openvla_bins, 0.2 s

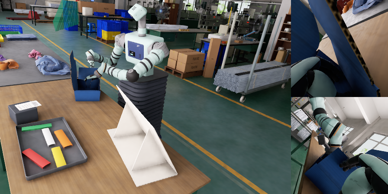R -441 -210 1754, 3 99 -12, 24 -13 -96, 81, tips 12 -11 103, 18 89 104, 4 90 105. L -448 -86 1680, -24 88 40, 96 14 26, 32, tips 13 -20 103, 18 -64 105, 3 -65 105. Base. Camera 1462, 10 -91 -40

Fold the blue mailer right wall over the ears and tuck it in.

129 127 115 137 128 130 255 128 128 128 128 128 128 128 128 128 128 128 128 128 128 128 119 128 128 128 128 128 128 128 128 128 128 128 128
